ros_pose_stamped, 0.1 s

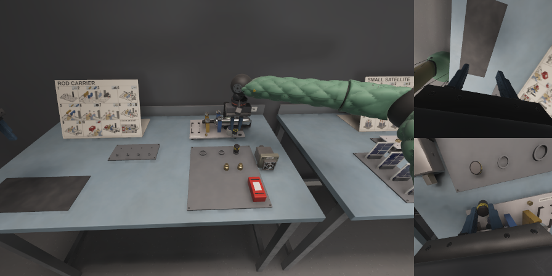R 800 -139 92, -1 0 -100, -5 100 0, 25. L 528 638 215, 0 0 -100, 100 6 0, 62. Base. Head 0 38. Camera 148 4 537, 79 0 -62, 0 -100 0
right_pose: {position: {x: 0.7996, y: -0.1389, z: 0.0916}, orientation: {x: 0.023, y: -1.000, z: -0.002, w: 0.004}}
right_gripper: {position: 0.0245}
left_pose: {position: {x: 0.5277, y: 0.6376, z: 0.2151}, orientation: {x: 0.686, y: 0.727, z: -0.002, w: 0.001}}
left_gripper: {position: 0.0616}
base: {forward: 0.0000, left: 0.0000, turn_left: 0.000}
head: {pan: -0.003, tilt: 0.658}

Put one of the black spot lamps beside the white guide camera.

right_pose: {position: {x: 0.8335, y: -0.1661, z: 0.0822}, orientation: {x: 0.023, y: -1.000, z: -0.001, w: 0.000}}
right_gripper: {position: 0.0003}
left_pose: {position: {x: 0.5269, y: 0.6377, z: 0.2153}, orientation: {x: 0.686, y: 0.727, z: -0.001, w: 0.001}}
